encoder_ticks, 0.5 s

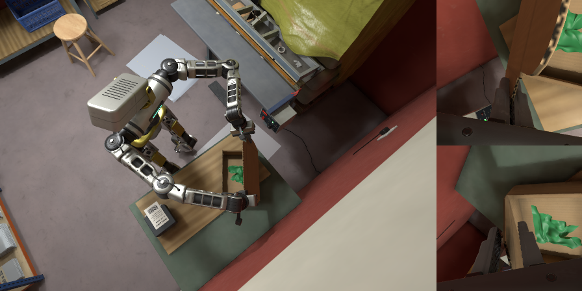R joints 98 16 -101 34 -61 68 -105, 679 -133 1027, 29 39 -88, -80 -41 -44, 24. L joints 83 36 -72 102 -118 86 -5, 546 123 1028, 51 -8 -86, -80 -42 -43, 2. Torso joints 408. Base. Camera 616 -339 2233, -15 29 -95, 88 47 0
3163,2225,898,2436,1356,2826,850,24,2989,2459,1227,3203,703,3023,1992,2,408,0,0,2048

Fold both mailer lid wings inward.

3164,2227,897,2440,1355,2825,852,15,2989,2460,1226,3203,702,3022,1992,4,408,0,0,2048
